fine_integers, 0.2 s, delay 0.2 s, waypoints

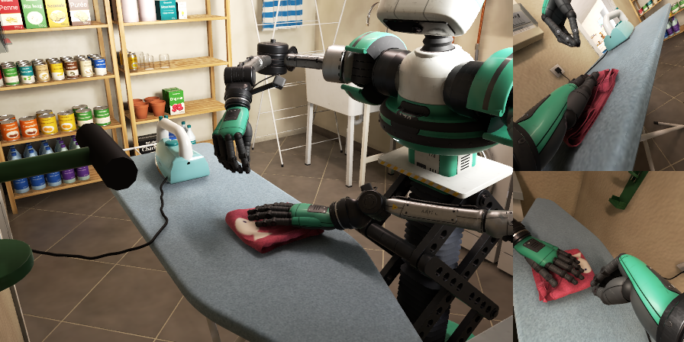R 506 -113 994, -7 20 -98, 77 64 8, 0, tips 14 43 123, 22 52 126, 4 50 125, -12 51 122, -28 53 109. L 462 3 843, 28 -35 -89, -57 68 -45, 29, tips 56 -104 74, 27 -144 97, 4 -153 102, -18 -145 97, -40 -123 85. Base. Camera 963 750 1388, -45 -80 -38, -87 50 -2
50563,-11335,99358,-12548,-27033,-2342,0,1423,4347,12336,2227,5213,12571,373,4967,12532,-1238,5112,12181,-2790,5308,10941,46151,323,84335,-9953,27422,-6628,2936,5600,-10390,7426,2704,-14357,9662,426,-15295,10163,-1801,-14476,9689,-4036,-12278,8489,0,0,0

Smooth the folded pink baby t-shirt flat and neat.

50556,-11348,99375,-12416,-27051,-2260,0,1480,4530,12242,2082,4876,12496,402,4853,12418,-1237,5117,12180,-2783,5314,10941,46120,321,83317,-9951,27420,-6631,2971,5506,-10470,7437,2710,-14368,9648,422,-15297,10159,-1801,-14501,9674,-4034,-12280,8486,-15,15,2
